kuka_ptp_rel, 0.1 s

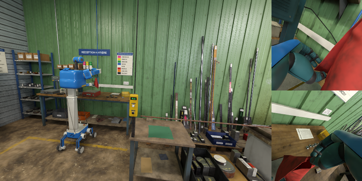R joints 95 34 -72 75 -116 110 -70, 657 -81 432, 0 0 -100, 55 -83 0, 0, tips 15 41 123, 21 54 125, 4 53 124. L joints 35 9 -55 89 -42 -85 152, 643 -25 245, 87 -32 -37, -38 -92 -9, 24, tips 15 -27 124, 21 -66 125, 4 -66 126. Torso joints 801. Base. Camera -1911 -1379 653, 98 13 -18, 14 -99 4

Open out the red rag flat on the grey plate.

R: PTP_REL {A1 -0.01, A2 -0.01, A3 -0.01, A4 -0.06, A5 -0.01, A6 -0.04, A7 -0.04}
R: GRIP(0.6)
L: PTP_REL {A1 0.01, A2 -0.01, A3 0.01, A4 -0.11, A5 0.00, A6 0.08, A7 0.05}
L: GRIP(24.4)
